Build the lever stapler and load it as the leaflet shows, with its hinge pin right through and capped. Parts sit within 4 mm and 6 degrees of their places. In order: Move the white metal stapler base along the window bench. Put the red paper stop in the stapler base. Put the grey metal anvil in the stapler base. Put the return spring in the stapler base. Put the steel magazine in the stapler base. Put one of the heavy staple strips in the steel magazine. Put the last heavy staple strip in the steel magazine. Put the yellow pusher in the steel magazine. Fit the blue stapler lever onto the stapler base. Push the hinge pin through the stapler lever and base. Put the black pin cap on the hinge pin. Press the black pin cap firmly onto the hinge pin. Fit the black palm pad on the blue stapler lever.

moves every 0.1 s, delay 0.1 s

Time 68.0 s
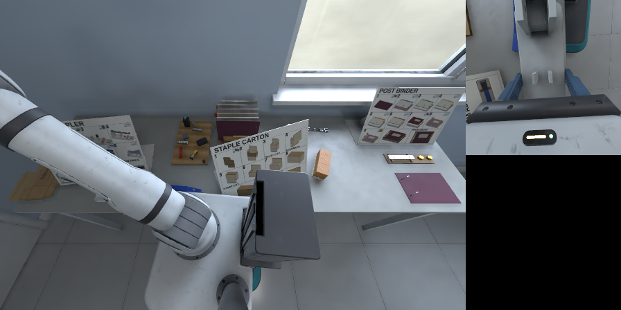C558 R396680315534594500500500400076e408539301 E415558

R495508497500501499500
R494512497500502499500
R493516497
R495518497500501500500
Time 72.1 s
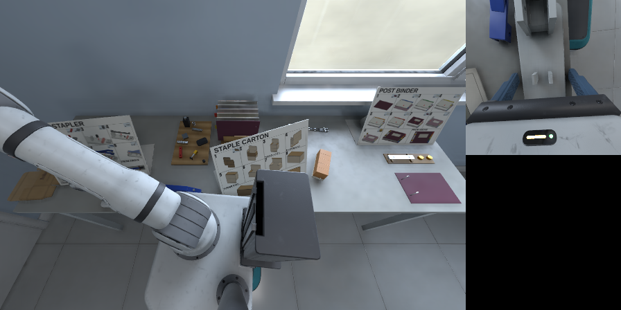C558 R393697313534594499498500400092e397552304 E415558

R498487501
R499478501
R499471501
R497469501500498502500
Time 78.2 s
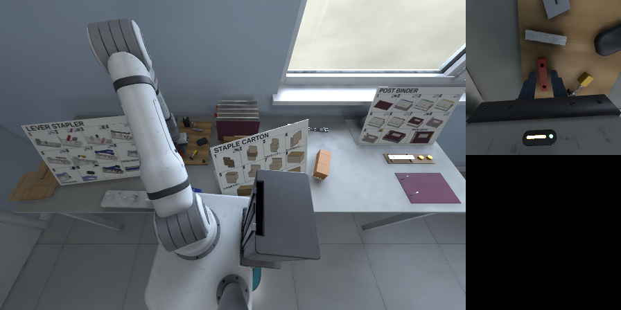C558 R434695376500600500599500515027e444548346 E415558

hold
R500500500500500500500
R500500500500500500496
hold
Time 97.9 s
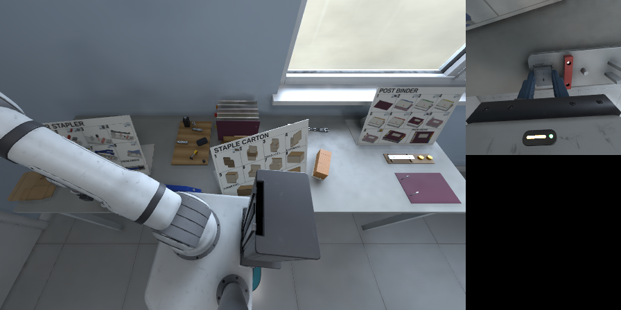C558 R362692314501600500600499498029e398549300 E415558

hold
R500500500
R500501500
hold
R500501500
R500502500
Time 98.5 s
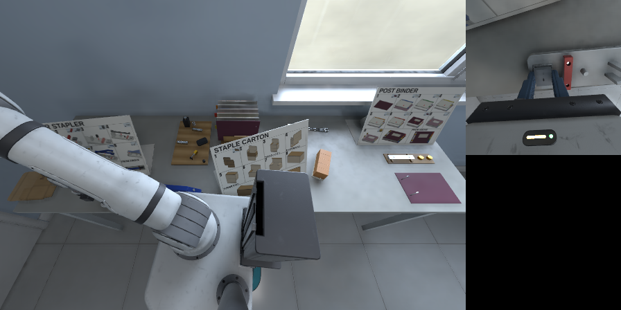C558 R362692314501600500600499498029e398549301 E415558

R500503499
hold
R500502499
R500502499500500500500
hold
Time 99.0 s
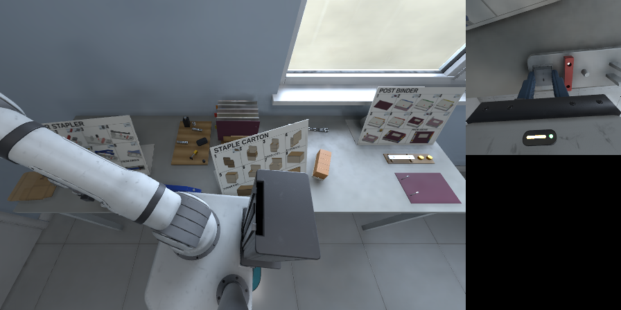C558 R362693314500600500600500497029e397549301 E415558

hold
hold
R500502499
R500503499
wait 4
R500503499500500500507
R500502499
R500502499500500500514
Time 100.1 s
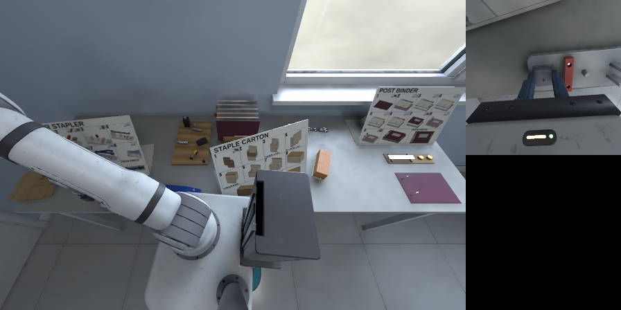C558 R362693314500600500600500497029e397550301 E415558

R500501499500500500509
R499501499
hold
hold
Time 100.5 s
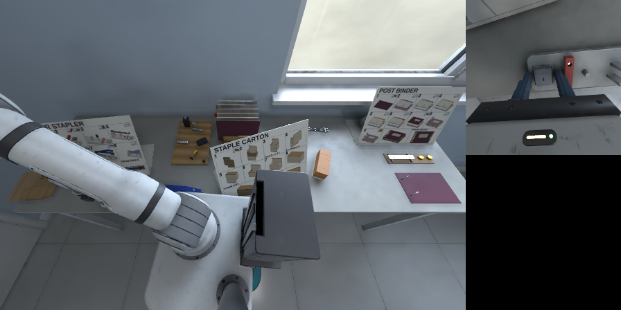C558 R362693314500600500600500497039e397550301 E415558

hold
hold
hold
R501493500
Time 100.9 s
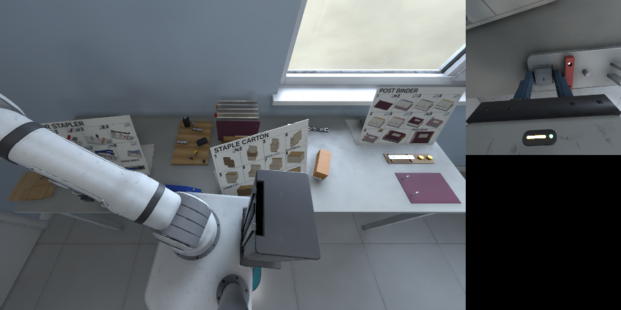C558 R362693314500600500600500497038e397550301 E415558

R502486500500500500503
R506479501
R511475502500500500494
R515475503
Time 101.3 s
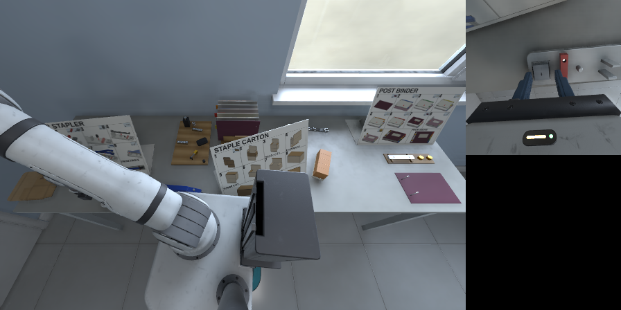C558 R364685314500600500600500497041e403543299 E415558

R517478503
R514483502500500500494
R510487501
R506493500
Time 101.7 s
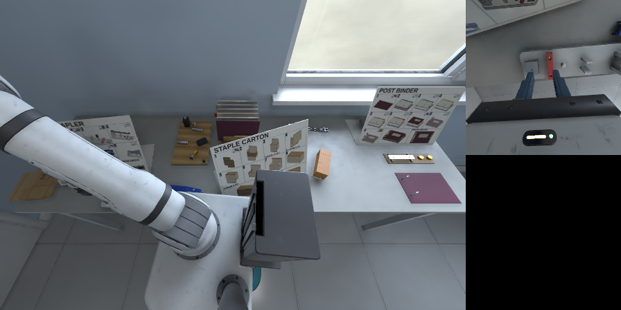C558 R370677315500600500600500497034e410536298 E415558

hold
hold
hold
R507499503500498499500
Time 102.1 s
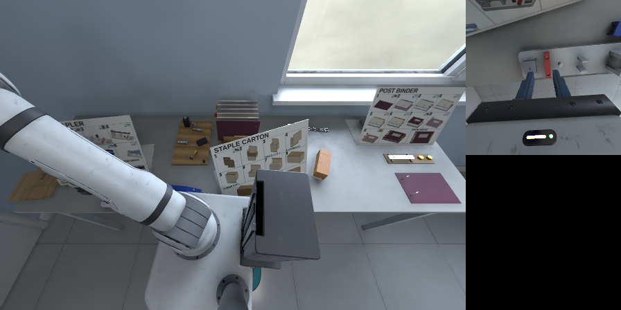C558 R371677315500600500600500498034e411536298 E415558

R515499508500495500500
R526498514500490500500
R535497519500487500500
R541496522500485500500
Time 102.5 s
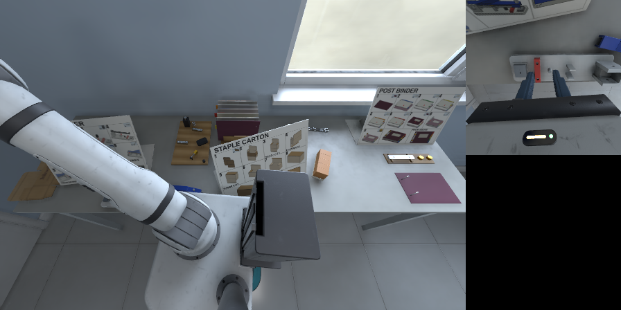C558 R381676321500600500599500510034e416533302 E415558

R543495523500484500500
R542494524500483500500
R541494524500483499500
R538494528500483499500
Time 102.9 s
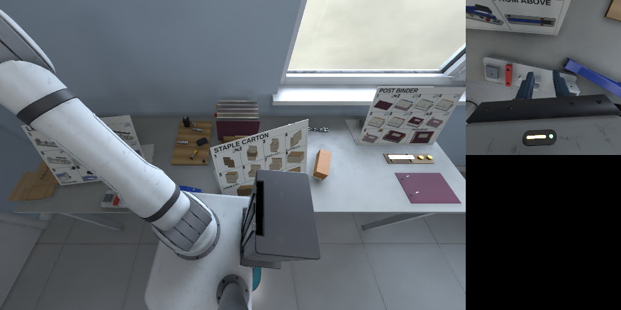C558 R399674331500600500594500534034e427529309 E415558

R536495532501484499500
R531497537501484500500
R527499540500483500500
R526500544500483499500
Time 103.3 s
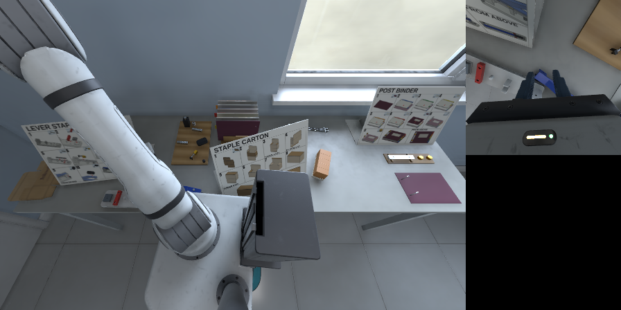C558 R413672346500600500583501557034e436528317 E415558

R527500546501484499503
R526500546501484500500
R524500546500484500500
R523499547500484499496
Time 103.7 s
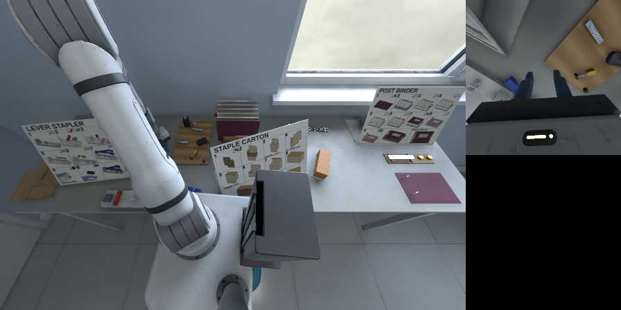C558 R424672365499600499567501575037e444531327 E415558

R524498547501484499500
R523499546501483500500
R522502546501483500500
R519504547501484499500
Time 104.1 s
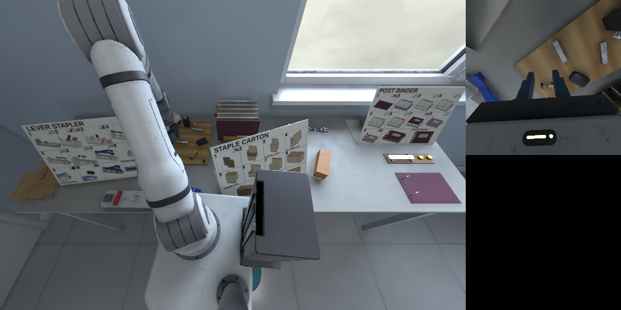C558 R435673388500600500543500590032e450536336 E415558

R516506547500484499500
R515509547500483500500
R515511546501484500500
R513510544501485500503
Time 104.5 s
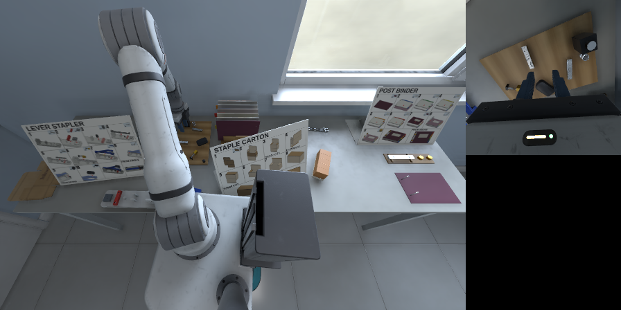C558 R441676406500600500523500597032e454546347 E415558

R510510541501487500500
R506513532501491500500
R504515523500496500495
R502514516
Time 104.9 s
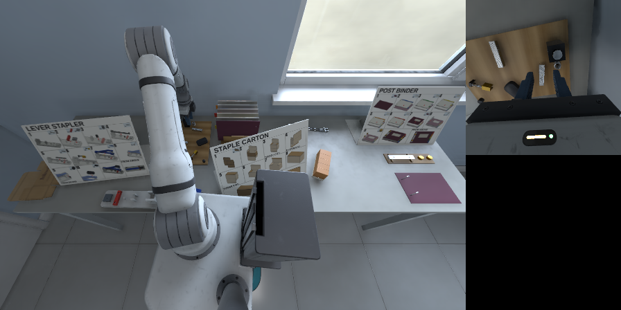C558 R444682421500600499509501600030e456556356 E415558

R502513511501500500500
R501509507
R501505504
R500502502
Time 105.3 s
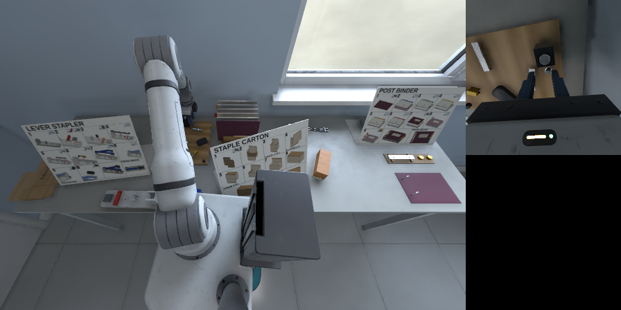C558 R445685424500600500509500600030e456561358 E415558

hold
hold
hold
R500502501
R501504503
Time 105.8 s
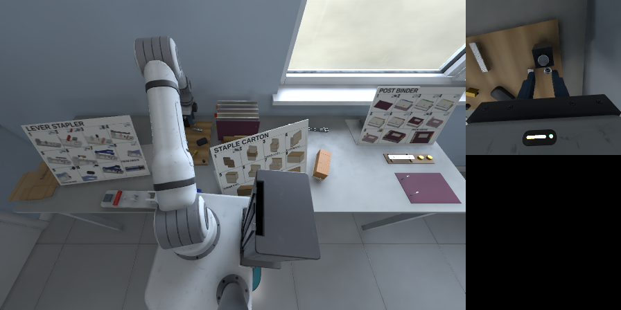C558 R445686424500600500509500600030e456561359 E415558

R501507504
R500510504500500500503
R500511504
R500511503
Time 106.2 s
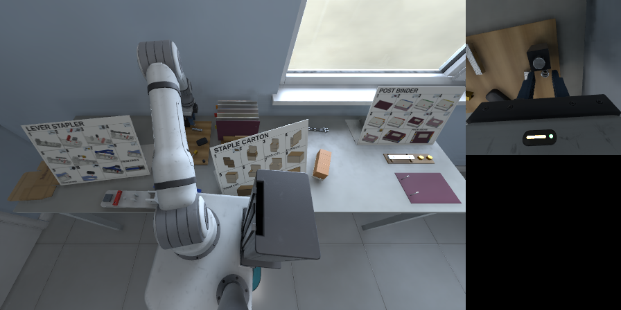C558 R445690426500600500509500600033e456565361 E415558

R500511502500500500495
R500510501
R500508500
R500506500
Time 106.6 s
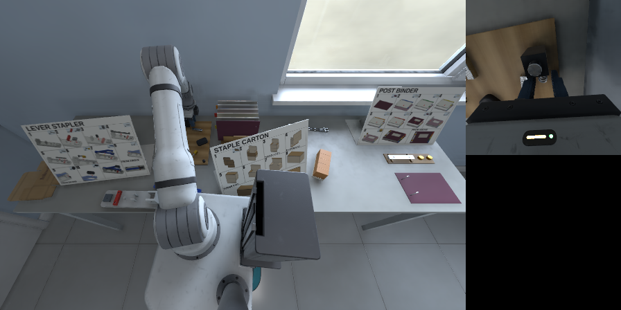C558 R445694426500600500509500600028e456568362 E415558

R500503500
hold
hold
R500500500500500500497
hold
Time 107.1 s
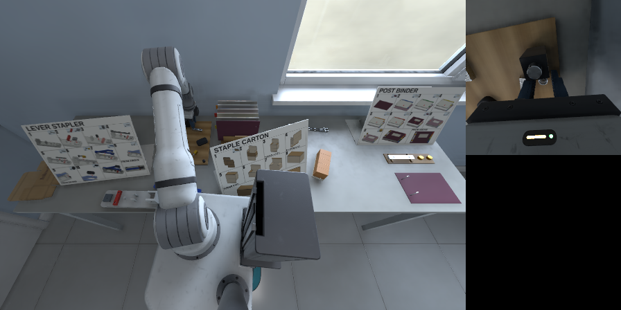C558 R445695426500600500509500600025e456569363 E415558

hold
R500499500500500500497
hold
R500500500500500500497
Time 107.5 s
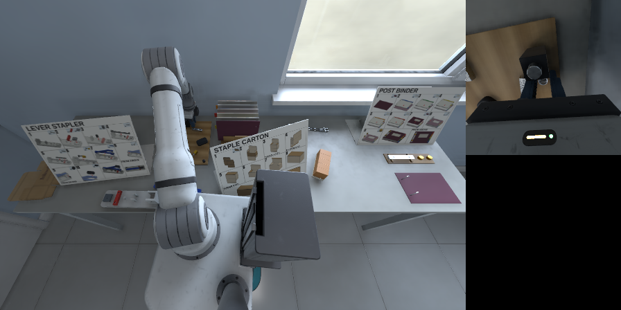C558 R445695426500600500509500600022e456569363 E415558

hold
R500500500500500500497
hold
R500500500500500500497
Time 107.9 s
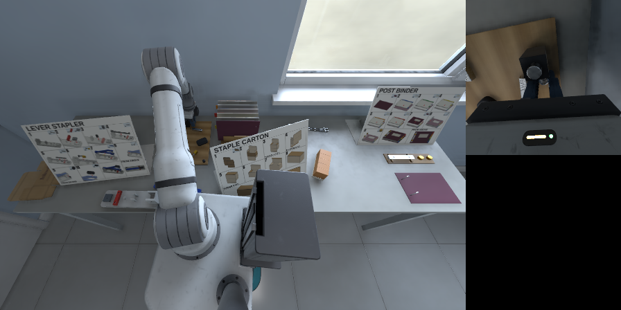C558 R445695426500600500509500600015e456569363 E415558

hold
R500500500500500500497
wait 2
R500493499
R501485497
R500475489
R500471480
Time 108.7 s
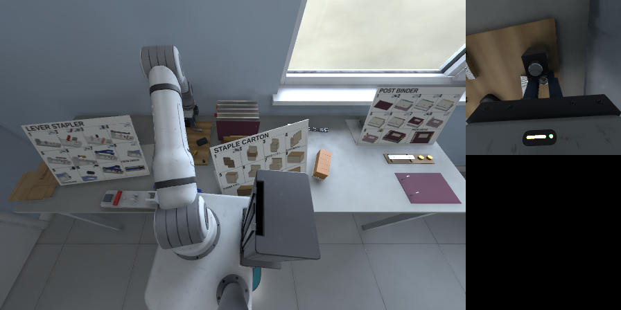C558 R445689424500600500509500600015e456564360 E415558

R497472469
R495478459
R492484455
R489489454
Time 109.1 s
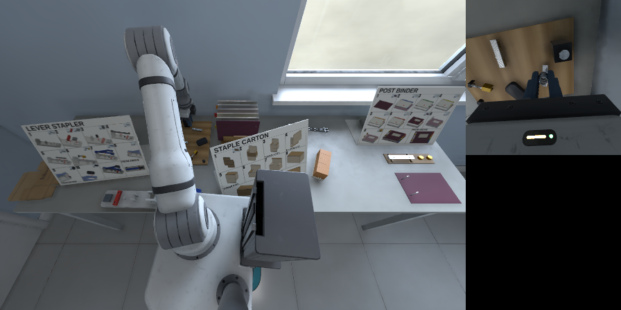C558 R443680410500600501509499600015e455549350 E415558

R487493453
R486495453
R486494453
R485492453
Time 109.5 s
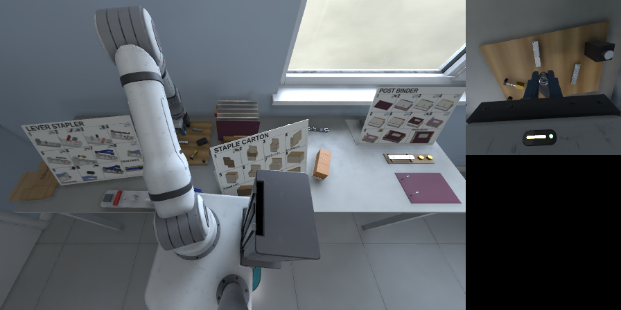C558 R438677390500600501509499600015e451539340 E415558

R483492453
R480494453499499500500
R477496455
R475498456500498500500
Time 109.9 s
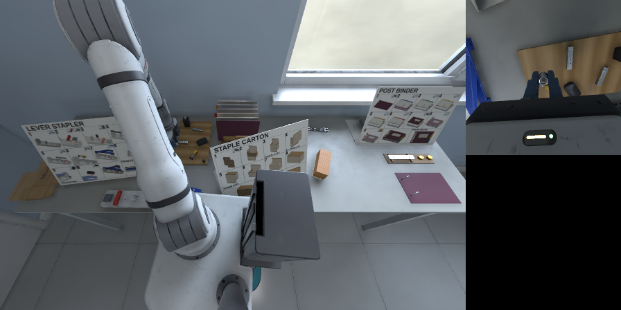C558 R428674368500600501508499600015e446532329 E415558

R475499455
R475500454499498500500
R475499454
R475497454499499501500
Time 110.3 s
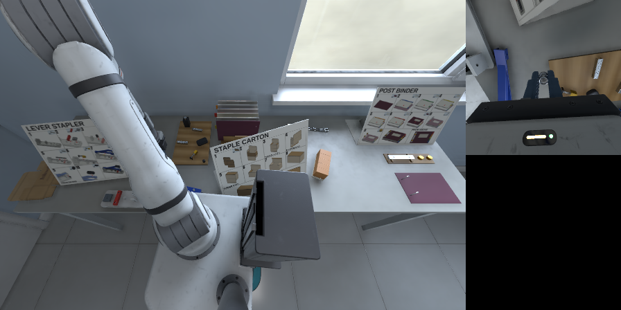C558 R419674351501600501506499600015e438529319 E415558

R474496455499498501500
R473497456
R469498460
R465499464500499500500
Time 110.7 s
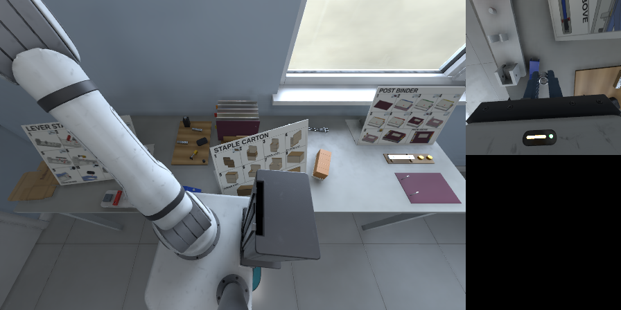C558 R408673331500600500504500600015e431527308 E415558

R463503468
R462508471
R464511476499500501500
R467513482
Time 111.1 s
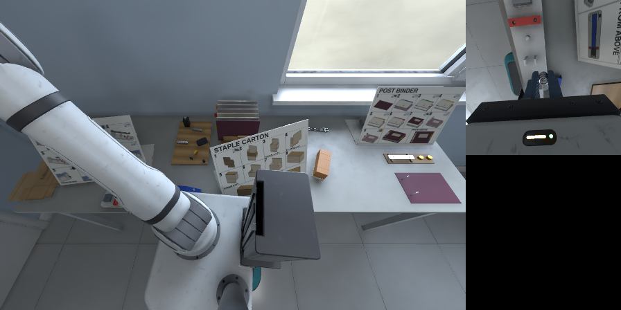C558 R392675318501600501503499600015e420530300 E415558

R474517489
R481520494
R487519498
R491516500
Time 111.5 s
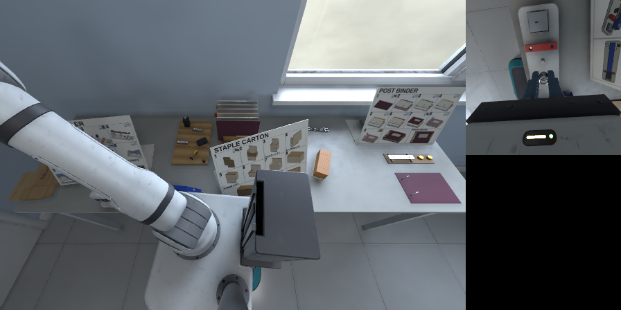C558 R382682313500600500503500600015e410537300 E415558

R495512501
R497509501
R499505501
R501503501
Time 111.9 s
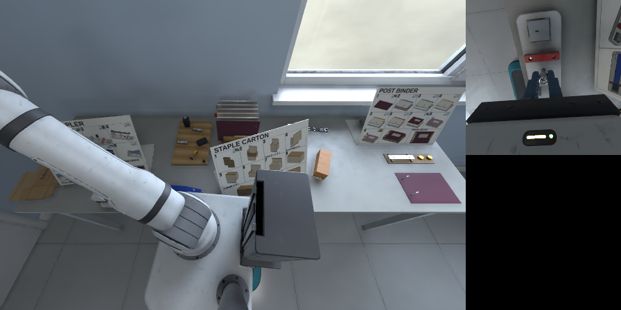C558 R380687314500600500503500600015e407540302 E415558

hold
hold
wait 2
R501500499
R501501499
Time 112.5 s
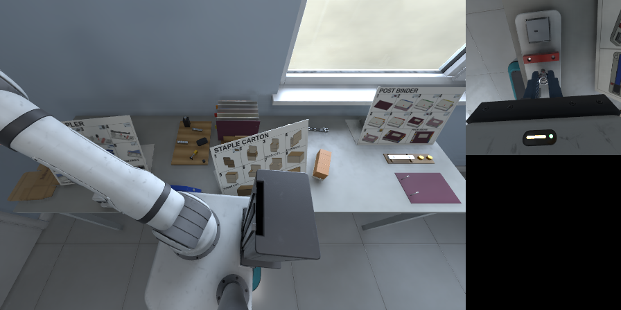C558 R380688314500600500503500600015e407540302 E415558

R501502499
hold
R501501499
R501500499
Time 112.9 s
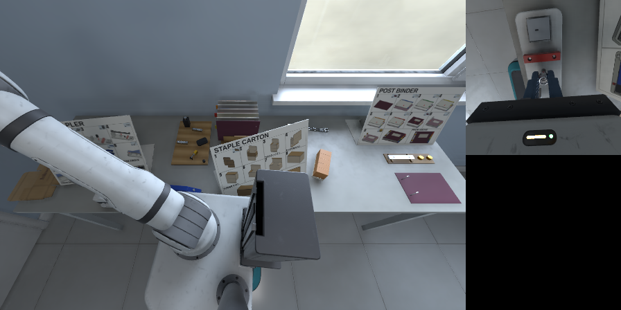C558 R380688314500600500503500600015e406541302 E415558

hold
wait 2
R499500501
R499501501
R499502501
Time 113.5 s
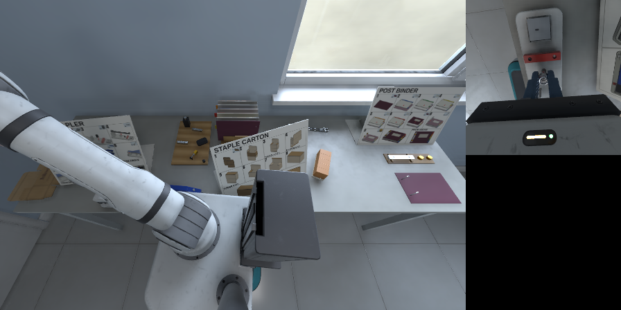C558 R380689314500600500503500600015e406541302 E415558

hold
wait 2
R500501501
R500502501
R500503500
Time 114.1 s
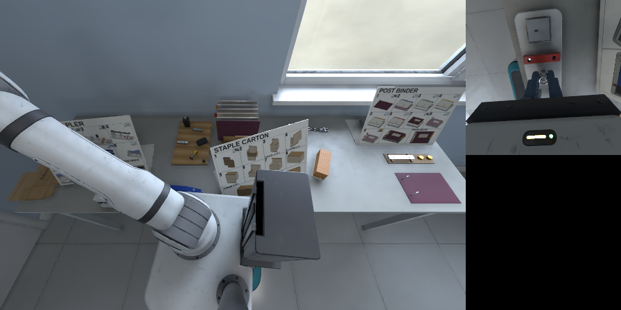C558 R380689314500600500503500600015e406542303 E415558

R501503499
R500504499
R500505499
R500504499
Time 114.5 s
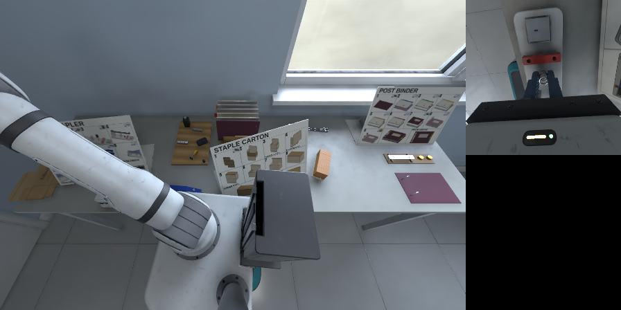C558 R380691314500600500503500600015e404543303 E415558

R501504500
R501503500
R500502500
R500501500
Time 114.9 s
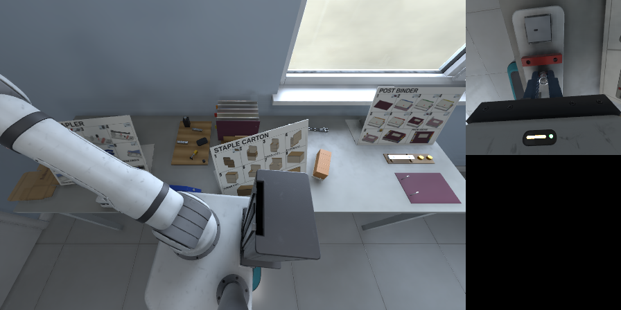C558 R380692314500600500503500600015e403544303 E415558

hold
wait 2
R500500501
R500499501500500500503
hold
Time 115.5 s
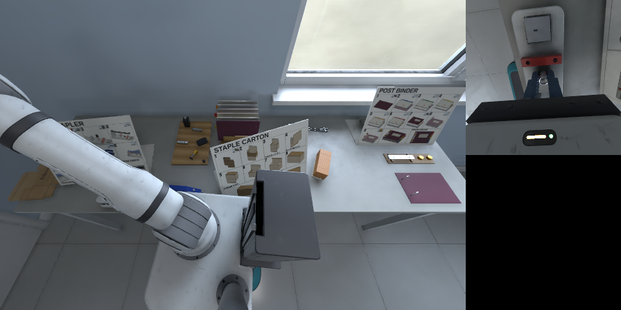C558 R380693314500600500503500600015e403544304 E415558

R500499500500500500510
R500499500
hold
hold
hold
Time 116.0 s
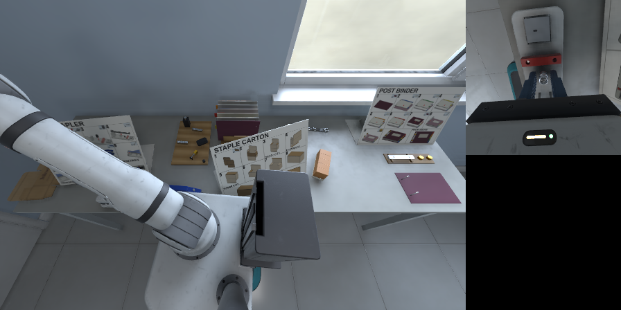C558 R380692314500600500503500600025e404544303 E415558

hold
R500492500500500500505
R500483499
R506475499
R513470501500500500504
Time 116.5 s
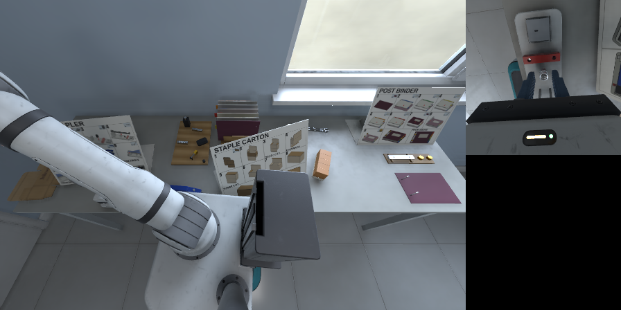C558 R382684314500600500503500600034e408539302 E415558

R520470502
R524473501
R521478499
R515484500
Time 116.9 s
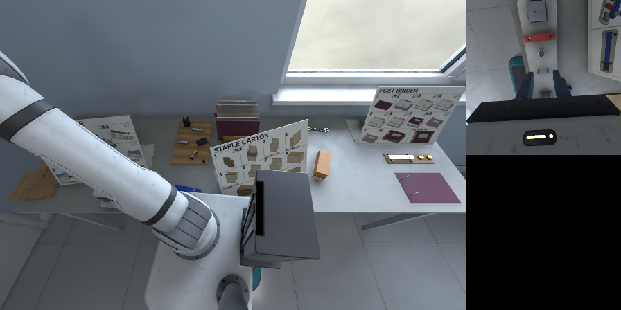C558 R390674314499600500503500600034e420529299 E415558

R508492500
R502497500500500499505
hold
R499500500500500500500
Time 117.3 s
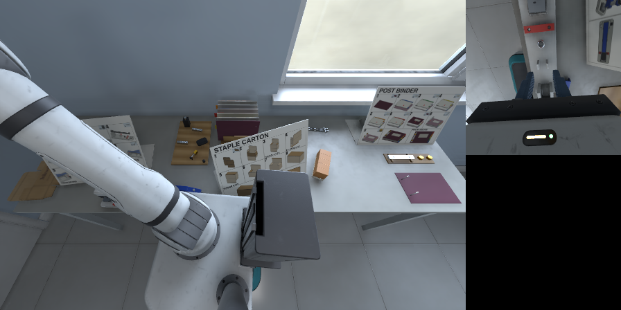C558 R392672314500600500503500600034e423527298 E415558

hold
R500500500500500500497
hold
hold
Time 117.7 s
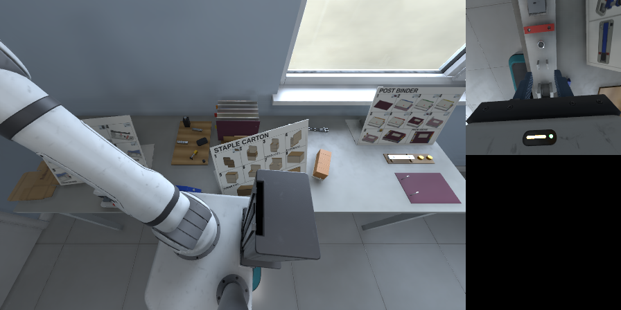C558 R392672314500600500503500600036e423527298 E415558

R503495505
R507490511
R514482521
R521475528
